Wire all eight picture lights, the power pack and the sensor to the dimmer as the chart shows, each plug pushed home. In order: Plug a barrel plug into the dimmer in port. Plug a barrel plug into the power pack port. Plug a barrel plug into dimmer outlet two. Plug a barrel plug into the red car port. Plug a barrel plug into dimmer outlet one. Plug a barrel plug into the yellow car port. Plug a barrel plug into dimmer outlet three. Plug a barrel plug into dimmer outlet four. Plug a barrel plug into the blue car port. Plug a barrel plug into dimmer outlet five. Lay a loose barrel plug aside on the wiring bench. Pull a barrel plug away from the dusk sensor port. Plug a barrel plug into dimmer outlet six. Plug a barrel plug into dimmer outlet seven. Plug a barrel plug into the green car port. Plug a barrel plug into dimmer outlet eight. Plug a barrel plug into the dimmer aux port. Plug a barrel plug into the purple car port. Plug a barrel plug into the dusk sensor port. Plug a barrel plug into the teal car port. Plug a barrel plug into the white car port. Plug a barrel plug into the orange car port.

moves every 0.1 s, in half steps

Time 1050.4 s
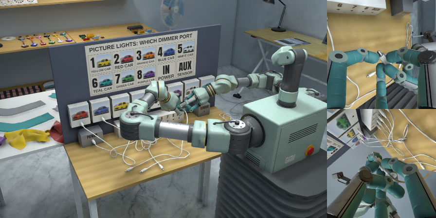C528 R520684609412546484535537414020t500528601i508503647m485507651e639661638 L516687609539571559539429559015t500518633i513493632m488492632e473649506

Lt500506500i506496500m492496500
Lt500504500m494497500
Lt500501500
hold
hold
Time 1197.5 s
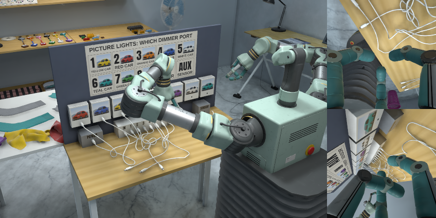C528 R587663662431573504535538415031t500529603i518510647m482510647e691628630 L500672564500600500447500585028t500523633i519489633m482489632e478620498

L522502511500492500500
L544506524500484500500
L569512541500474500500
L587516549500466500500
L598520554500462500500
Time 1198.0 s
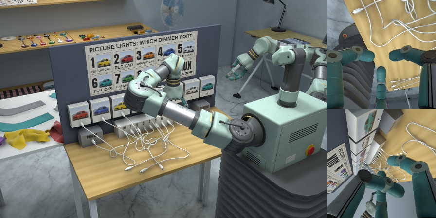C528 R587663662432573504535538415031t500529603i518510647m482510647e691628630 L512674572499600499433500575028t500523633i519489633m482489632e479620508

L603522553500460500500
L601524550500458500500
L600524548502458500500
L596526545502458500500
L593530542502458499500
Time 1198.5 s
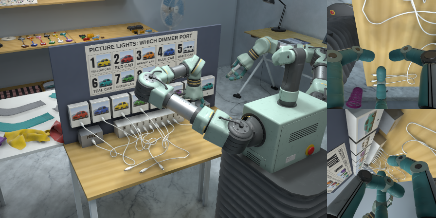C528 R587663662431573504535538415031t500529603i518510647m482510647e691628630 L535680584499600499413499550028t500523633i519489633m482489632e486622531

L589532541502458499500
L585532540500458498500
L582530537500458500500
L578530535500458500500
L578532528502458500500
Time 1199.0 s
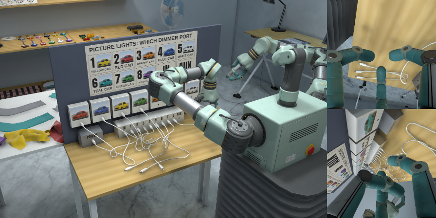C528 R587663662431573504535538415031t500528603i518510647m482510647e691628630 L554688593499600499402499519028t500523633i519489633m482489632e497628550

L575532523502458499500
L574534519502458499500
L570536516502458500500
L571536512500458500500
L570538510500458500500
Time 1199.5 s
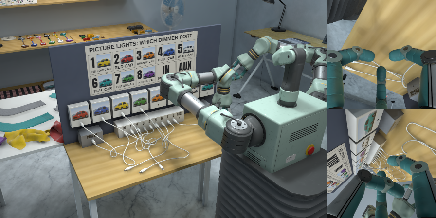C528 R587663662431573504535538415031t500529603i518510647m482510647e691628630 L570696598499600499401499486028t500523633i519489633m482489632e508636563

L570540510500458498500
L568542509502458500500
L572544510502458500500
L573548513502458500500
L578554518502458500500
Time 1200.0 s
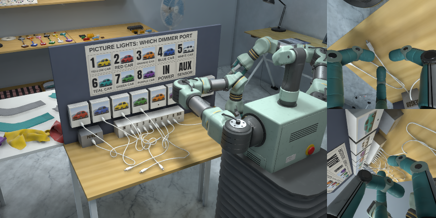C528 R587663662431573504535538415031t500529603i518510647m482510647e691628630 L587707601499600499411499454028t500523633i519489633m482489632e521646573

L579560520500460500500
L582566525500462498500
L580568527502466499500
L568562524502472499500
L553552518502480500500
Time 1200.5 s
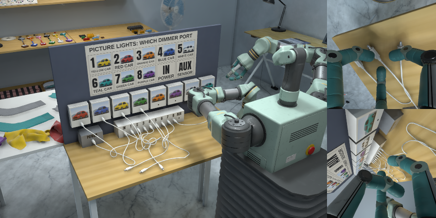C528 R587663662431573504535538415031t500529603i518510647m482510647e691628630 L604722608500600499426499432028t500523633i519489633m482489632e539659580

L531532509502488500500
L514512503
hold
hold
hold
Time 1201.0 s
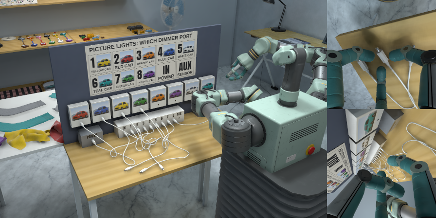C528 R587663662431573504535538415031t500529603i518510647m482510647e691628630 L607725609499600500429499430028t500523633i519489633m482489632e543662580

hold
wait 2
L497498495
hold
hold
L499496498
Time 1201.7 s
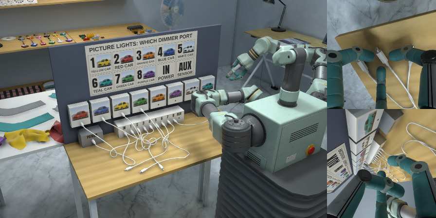C528 R587663662431573504535538415031t500529603i518510647m482510647e691628630 L607725609499600500429499430028t500523633i519489633m482489632e543663580

hold
hold
L502506499
L506512499500498500500
L506518499
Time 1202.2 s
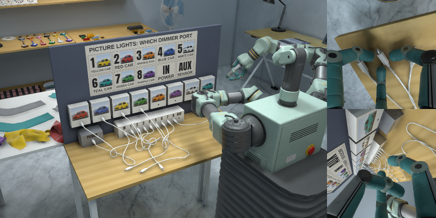C528 R587663662431573504535538415031t500529603i518510647m482510647e691628630 L607727609499600499429499429028t500523633i519489633m482489632e543663580

L504514499
L500510498
L500506498
hold
L499500498
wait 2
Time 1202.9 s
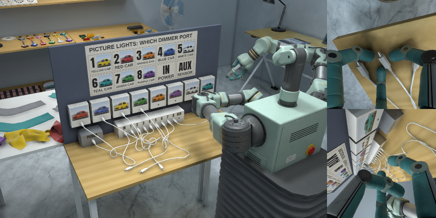C528 R587663662431573504535538415031t500529603i518510647m482510647e691628630 L607729609499600499429499429028t500522633i519489632m482489632e544665580

L499498498
L499496496500502500500t500499500
hold
L501498496
L501500496
L501502496t500501500
hold
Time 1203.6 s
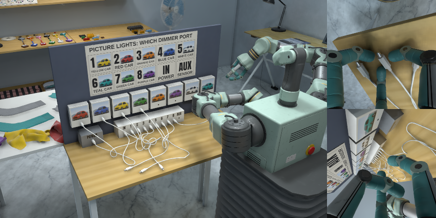C528 R587663662431573504535538415031t500529603i518510647m482510647e691628630 L608729609499600499429499430027t500522632i518489632m481489632e544665580

hold
Li501499501m499500501
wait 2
Lt500496501i497501501m503502501
Lt500495500i496502500
Lm504502500
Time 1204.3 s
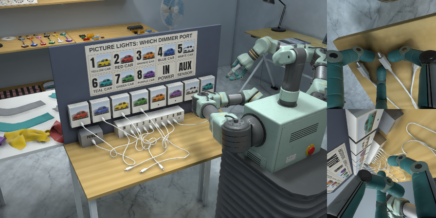C528 R587663662431573504535538415031t500529603i518510647m482510647e691628630 L608729609499600499429499430023t500519633i517490632m483490633e544665580

Lt500496500i496503500m504503500
Lt500496500i496502500m504502500
Li496502500m504502500
Lt500501500i499501500m501501500
Lt500499498i497502497m503502497
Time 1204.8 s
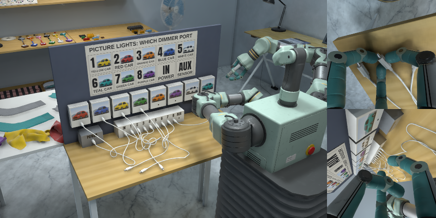C528 R587663662431573504535538415031t500529603i518510647m482510647e691628630 L608729609499600499429499430015t500516633i513492633m487492633e544665580

Lt500498498i497503497
L499500498t500496498i496503498m504503498
L499492498t500497499i497503499m502502499
L499484498
L500478498i498503499m500501500
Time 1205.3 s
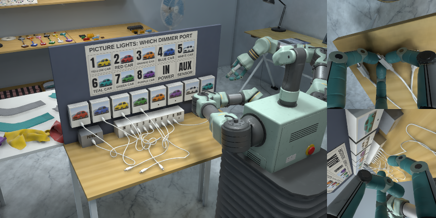C528 R587663662431573504535538415031t500529603i518510647m482510647e691628630 L607728609499600499429499430013t500516632i512493632m489493631e544665580

L500476498i499502499
L500474498
L499476498i499503499
L499482496
L499490496
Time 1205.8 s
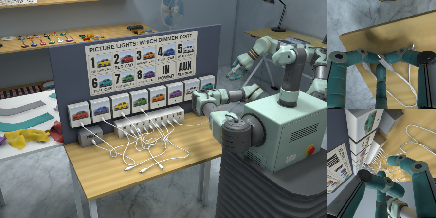C528 R587663662431573504535538415031t500529603i518510647m482510647e691628630 L608723609499600499429499430013t500516632i512493632m488493631e544661581

hold
hold
hold
L495482503500504500500m499502500
L490466508500508500500
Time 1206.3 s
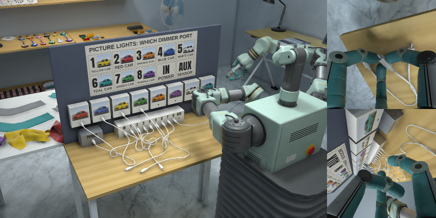C528 R587663662431573504535538415031t500529603i518510647m482510647e691628630 L607722609499600499428499431013t500516632i512493632m488493632e544661581

L482444514500510498500
L476434517500514498500
L471428520500518500500
L466430521500522500500
L465438519500528500500
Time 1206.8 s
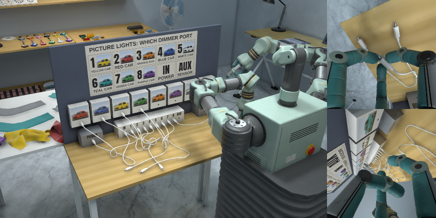C528 R587663662431573504535538415031t500529603i518510647m482510647e691628630 L601708614500600499419499441014t500516632i512493632m488493632e540650580

L461446516500534500500
L463454510500538502500
L464462506499538504500
L465468502499538504500
L465472500499538504500
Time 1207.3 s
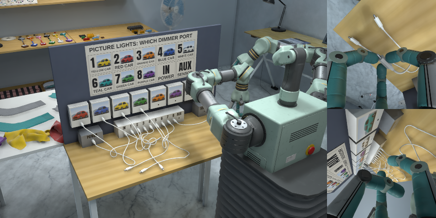C528 R587663662431573504535538415031t500529603i518510647m482510647e691628630 L593699616498600499406498467014t500516632i512493632m488493632e536640578

L467474499499538504500
L468478497499538504500
L468480497499538504500
L468480495499538504500
L468482497499536504500
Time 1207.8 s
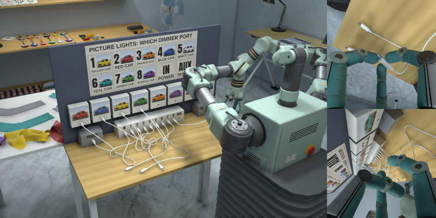C528 R587663662431573504535538415031t500529603i518510647m482510647e691628630 L586694616495600499400495496014t500516632i512493632m488493632e532634576

L468484497499536504500
L469486499501538504500
L469486499501538504500
L469488501501538506500
L467488501501538506500
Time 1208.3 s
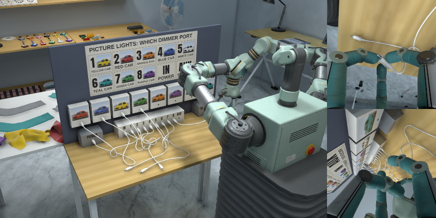C528 R587663662431573504535538415031t500529603i518510647m482510647e691628630 L579692617491600501404491525014t500516632i512493632m488493632e528629573

L467488503503538505500
L467488503503536505500
L469490503503536505500
L469490503503538507500
L469490503503538505500
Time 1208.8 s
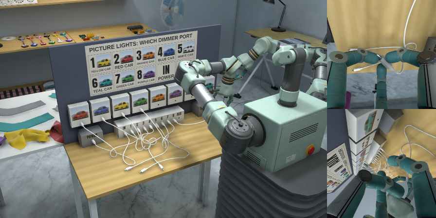C528 R587663662431573504535538415031t500528603i518510647m482510647e691628630 L571690618488599506416486552014t500516632i512493632m488493632e524625570

L469490503505538505500
L467492503505536505500
L467492503505536505500e476500486
L468492505505536505500
L468492505505538505500
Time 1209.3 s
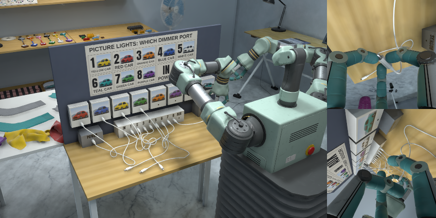C528 R587663662431573504535538415031t500529603i518510647m482510647e691628630 L564689620487598513435481574014t500516632i512493632m488493632e519623567

L468492505507538506500
L468492505507536504500
L468494505507536504500
L468496505507536504500
L472496504507532504500
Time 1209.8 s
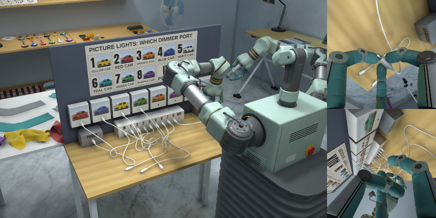C528 R587663662431573504535538415031t500529603i518510647m482510647e691628630 L557688622489597522459475588014t500516632i512493632m488493632e512622562

L479496503506526501500
L485496501504514501500
L494498499
L499498498502502500500
hold
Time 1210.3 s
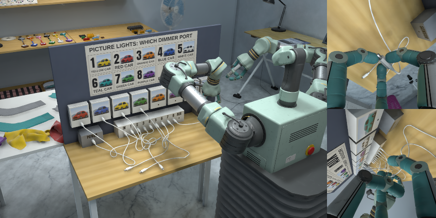C528 R587663662431573504535538415031t500529603i518510647m482510647e691628630 L555688623490596525468473591014t500516632i512493632m488493632e509623560

hold
R491500486499500504500 L497498497504506501500
R482506473498500508500 L492496498506514501500
R473512459497498512500 L488496499510522502500
R466514451497498514500 L485496501514528503500
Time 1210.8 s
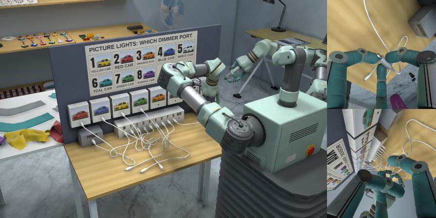C528 R584665657428569503534539414031t500529603i518510647m482510647e692630630 L553688623492595530477469592014t500516632i512493632m488493632e507623558

R463518446496498516500 L485498501516532504500
R461518446496498516500 L483498502516534502500
R461518446496498516500e492514506 L485498503516532500500
R461516446496498516500 L483498502516532500500
R461518446494498515500 L484496500516532500500
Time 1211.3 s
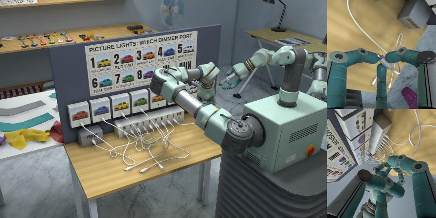C528 R575669646420560500530540413031t500529603i518510647m482510647e691633631 L550688624500590543501457590014t500516632i512493632m488493632e500626552

R464520444494498515500 L484496500515532499500
R463520446494500515500 L484496500515532497500
R463520446494500515500 L483498502515532495500
R461518446494500515500 L481496502517532496500
R462518444492498515500 L483498502515534495500
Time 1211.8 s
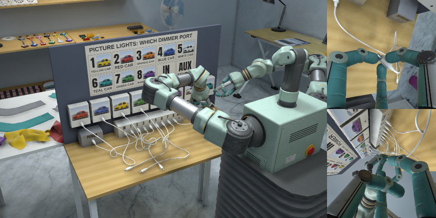C528 R566674634414551497526539412031t500529603i518510647m482510647e688636633 L547687626514584552522446581014t500516632i512493632m488493632e491633544

R467514449493498513500 L483496502515534495500
R473512459495500511500 L481498502516532493500
R483506476 L481498502516532493500
L481498502514532491500
L481498504512532491500
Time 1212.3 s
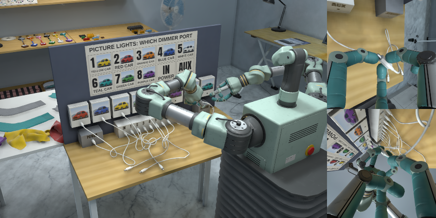C528 R562676628411545496524538411031t500528603i518510647m482510647e684641635 L543687627532577555539436567014t500516632i512493632m488493632e485640537

L481498504512532491500
L485498503512528493500
L487498501510522494500
L494498501505514495500
hold
